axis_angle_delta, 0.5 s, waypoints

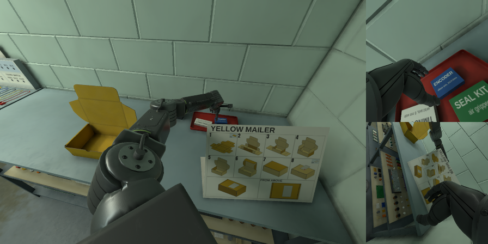R 402 -171 987, 21 14 -97, 7 99 15, 43, tips 12 12 104, 18 67 105, 3 67 105, -11 68 102, -23 70 92. L 617 537 857, 10 -9 -99, -65 -76 0, 63, tips 13 -2 105, 18 -77 106, 3 -77 105, -11 -77 102, -23 -77 91. Base. Head 59 41. Camera 97 73 1393, 38 64 -66, 86 -51 0

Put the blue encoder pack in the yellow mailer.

right position: 0.0 0.0 0.0; rotation: -0.48 -0.88 -0.02 0.1; gripper: 4.3; thumb: 0.1 0.0 0.0; index: 0.0 0.0 0.0; middle: 0.0 0.0 0.0; ring: 0.0 0.0 0.0
left position: -0.1 0.0 -1.5; gripper: 6.6; thumb: 0.0 0.1 0.0; index: 0.0 -0.1 0.0; middle: 0.0 -0.1 0.0; ring: 0.0 -0.2 -0.1; little: -0.1 -0.3 -0.1
base: 0.0 0.0 0.0
